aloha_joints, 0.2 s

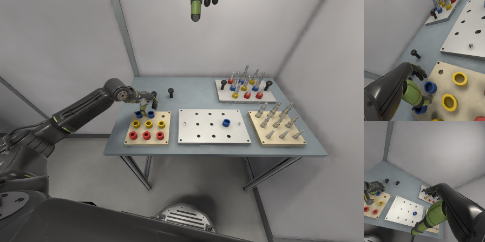R joints 140 7 -88 76 -79 97 -111, 424 43 495, 0 0 -100, 100 0 0, 96, tips 15 -12 123, 21 106 124, 4 106 125, -13 107 122, -28 104 102. L joints 45 54 -46 102 56 -63 16, 531 259 58, 1 0 -100, -93 37 -1, 48, tips 15 -15 124, 23 -79 126, 7 -78 125, -10 -40 66, -21 -39 60. Torso joints 437. Base. Camera 98 16 550, 62 11 -77, 18 -98 0
[0.781, 0.942, -0.803, 1.780, 0.984, -1.097, 0.283, 0.50, 0.015, -0.015, 0.124, 0.023, -0.079, 0.126, 0.007, -0.078, 0.125, -0.010, -0.040, 0.066, -0.021, -0.039, 0.060, 2.438, 0.126, -1.528, 1.321, -1.374, 1.692, -1.929, 1.00, 0.015, -0.012, 0.123, 0.021, 0.106, 0.124, 0.004, 0.106, 0.125, -0.013, 0.107, 0.122, -0.028, 0.104, 0.102, 0.437, 0.000, 0.000, 0.000]

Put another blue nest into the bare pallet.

[0.760, 0.934, -0.810, 1.767, 0.968, -1.070, 0.280, 0.42, 0.015, -0.019, 0.124, 0.023, -0.073, 0.126, 0.007, -0.073, 0.125, -0.010, -0.040, 0.066, -0.021, -0.039, 0.059, 2.438, 0.126, -1.528, 1.321, -1.374, 1.692, -1.930, 1.00, 0.015, -0.012, 0.123, 0.021, 0.106, 0.124, 0.004, 0.106, 0.125, -0.013, 0.107, 0.122, -0.028, 0.104, 0.102, 0.437, 0.000, 0.000, 0.000]
